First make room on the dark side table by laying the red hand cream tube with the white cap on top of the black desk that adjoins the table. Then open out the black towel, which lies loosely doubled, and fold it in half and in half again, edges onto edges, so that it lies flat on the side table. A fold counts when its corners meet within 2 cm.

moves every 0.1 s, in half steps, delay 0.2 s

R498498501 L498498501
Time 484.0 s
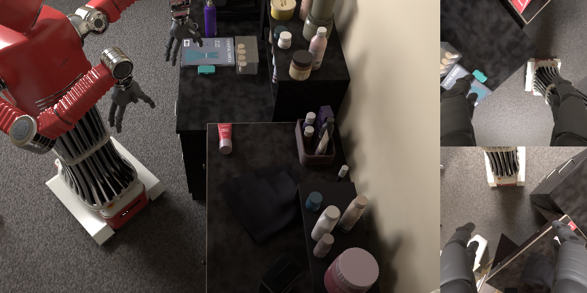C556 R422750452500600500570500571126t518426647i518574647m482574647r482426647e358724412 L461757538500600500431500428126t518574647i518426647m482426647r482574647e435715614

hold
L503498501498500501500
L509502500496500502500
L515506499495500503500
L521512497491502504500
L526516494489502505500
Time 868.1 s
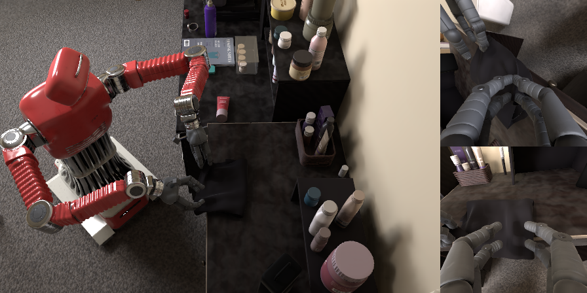C556 R476806403586550507502510401040t518471646i518528646m482529647r482470646e349797379 L482808440526578443468562571000t519503647i518494648m482491648r482506648e472781552

R476500516530514503500t500492500i500507500m500507500r500493500 L505482502486504493500
R475502516530514503500t500499500i500502500m500501500r500498500 L510482502491504495500
R475502516530514503500t500497500i500503500m500503500r500497500 L512480501492504497500
R475500516530514503500i500502500m500502500r500498500 L510480502491504495500
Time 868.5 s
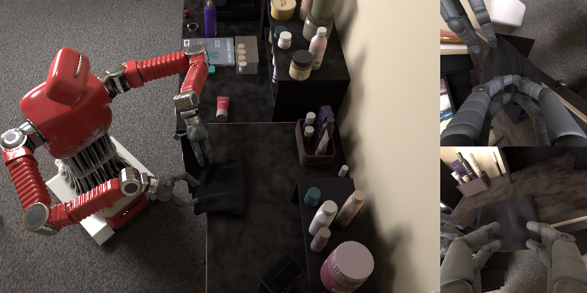C556 R471805406586551508491532406047t518468646i518531646m482532647r482469646e346798377 L483804439528569434473572564000t519503647i518494648m482491648r482506648e471783558

R475500516530514503500 L509482505491502495500
R475498518530514503500m500501500r500499500 L508482503490504498500
R475498516530516503500 L510482502490504498500
R474500515530516503500t500501500i500499500m500499500r500501500 L512482501491504495500
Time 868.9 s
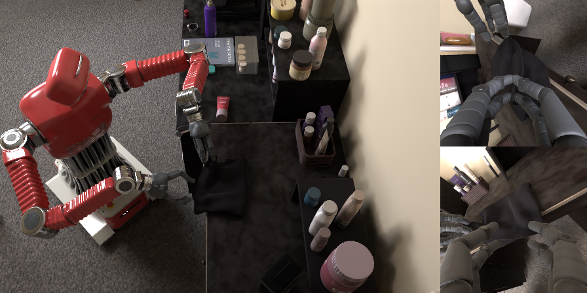C556 R466805410586550511480552417050t518467646i518533646m482533646r482467646e343802376 L485800440529564429477577560000t519503647i518494648m482491648r482506648e471784560

R474498515530514503500 L510480502491504495500
R475500518530514503500 L509478500492504497500
R486506518526512503500 L504486500
R494510516523510502500
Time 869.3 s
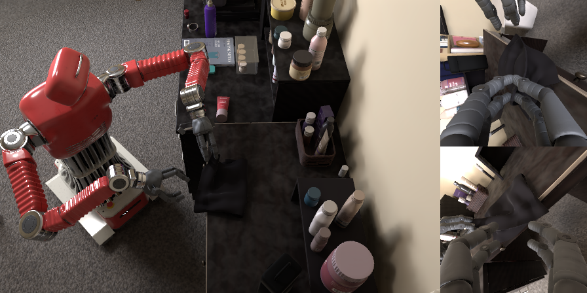C556 R460806413586550513469569435049t518467646i518533646m482533646r482467646e340806374 L488797439528558424481581555000t519503647i518494648m482491648r482506648e470786563

R497514517523510502500
R497512517521510501500
R496514520521510503500
R497514517521510503500i500499500m500499500r500501500
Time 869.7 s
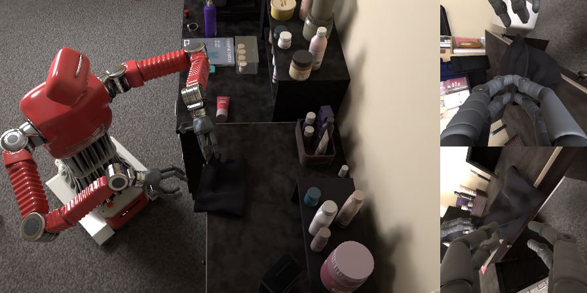C556 R459809417586549514463579452049t518467646i518533646m482533646r482467646e340810375 L488796439527558423481582554000t519503647i518494648m482491648r482506648e470786563

R497516517523512502500
R495516518523512502500
R495514518521510503500
R497512517521510501500
